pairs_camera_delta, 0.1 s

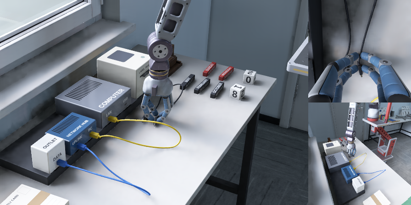R 10 43 1697, -3 86 51, 96 17 -22, 3, tips 18 -9 147, 18 10 147, -18 12 147, -18 -11 147. Base. Camera 1661, 2 -86 -51

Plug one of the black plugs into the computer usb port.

position x=+0 y=+0 z=+0 grip=-3 thumb thumb_x=+0 thumb_y=+5 thumb_z=+0 index index_x=+0 index_y=-6 index_z=+0 middle middle_x=+0 middle_y=-1 middle_z=-1 ring ring_x=+0 ring_y=+1 ring_z=+0 | base forward=+0 left=+0 turn_left=+0.0
